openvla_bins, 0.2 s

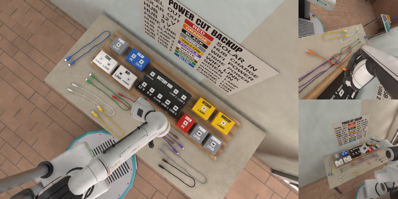R -4 65 1118, 34 -5 94, -90 -31 31, 0, tips 25 52 155, 27 78 157, 9 64 89, -14 61 79, -31 59 72. Base. Camera 1277, 0 -15 -99

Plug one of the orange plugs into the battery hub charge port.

129 113 128 146 135 134 1 128 128 128 128 128 128 128 128 128 128 128 128 128 128 128 128 128 128
